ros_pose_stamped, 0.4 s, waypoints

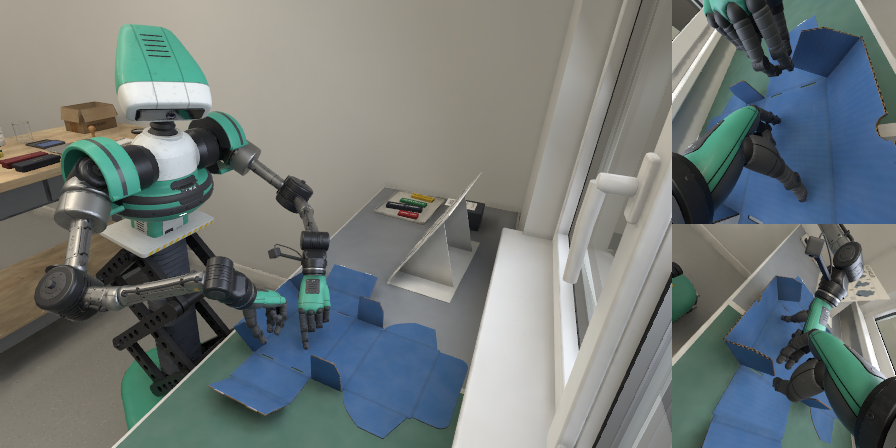R 538 -200 79, 19 0 -98, 2 100 0, 21, tips 14 29 124, 23 65 125, 3 65 125, -9 41 61, -21 40 54. L 566 -76 11, 1 0 -100, -49 87 -1, 77, tips 15 18 120, 15 -106 123, 6 -44 74, -10 -41 66, -21 -39 59. Base. Camera 1005 -782 710, -42 80 -44, 88 48 3
right_pose: {position: {x: 0.5384, y: -0.2004, z: 0.0788}, orientation: {x: 0.012, y: 0.996, z: -0.001, w: 0.094}}
right_gripper: {position: 0.0213}
right_thumb: {thumb_x: 0.0141, thumb_y: 0.0286, thumb_z: 0.1242}
right_index: {index_x: 0.0230, index_y: 0.0648, index_z: 0.1251}
right_middle: {middle_x: 0.0028, middle_y: 0.0650, middle_z: 0.1254}
right_ring: {ring_x: -0.0095, ring_y: 0.0405, ring_z: 0.0605}
right_little: {little_x: -0.0214, little_y: 0.0398, little_z: 0.0542}
left_pose: {position: {x: 0.5655, y: -0.0757, z: 0.0109}, orientation: {x: -0.253, y: 0.967, z: -0.002, w: 0.006}}
left_gripper: {position: 0.0775}
left_thumb: {thumb_x: 0.0148, thumb_y: 0.0175, thumb_z: 0.1196}
left_index: {index_x: 0.0152, index_y: -0.1062, index_z: 0.1234}
left_middle: {middle_x: 0.0062, middle_y: -0.0438, middle_z: 0.0740}
left_ring: {ring_x: -0.0097, ring_y: -0.0405, ring_z: 0.0657}
left_little: {little_x: -0.0210, little_y: -0.0387, little_z: 0.0593}
base: {forward: 0.0000, left: 0.0000, turn_left: 0.000}

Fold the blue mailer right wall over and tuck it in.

right_pose: {position: {x: 0.6007, y: -0.2005, z: 0.1116}, orientation: {x: 0.013, y: 0.990, z: -0.002, w: 0.141}}
right_gripper: {position: 0.0276}
right_thumb: {thumb_x: 0.0146, thumb_y: 0.0250, thumb_z: 0.1241}
right_index: {index_x: 0.0233, index_y: 0.0684, index_z: 0.1251}
right_middle: {middle_x: 0.0058, middle_y: 0.0686, middle_z: 0.1255}
right_ring: {ring_x: -0.0095, ring_y: 0.0406, ring_z: 0.0637}
right_little: {little_x: -0.0215, little_y: 0.0398, little_z: 0.0568}
left_pose: {position: {x: 0.5616, y: -0.0712, z: -0.0040}, orientation: {x: -0.252, y: 0.968, z: 0.024, w: -0.004}}
left_gripper: {position: 0.0625}
left_thumb: {thumb_x: 0.0148, thumb_y: 0.0156, thumb_z: 0.1205}
left_index: {index_x: 0.0192, index_y: -0.0933, index_z: 0.1273}
left_middle: {middle_x: 0.0058, middle_y: -0.0429, middle_z: 0.0744}
left_ring: {ring_x: -0.0099, ring_y: -0.0399, ring_z: 0.0660}
left_little: {little_x: -0.0207, little_y: -0.0386, little_z: 0.0594}
base: {forward: -0.0002, left: -0.0002, turn_left: 0.000}
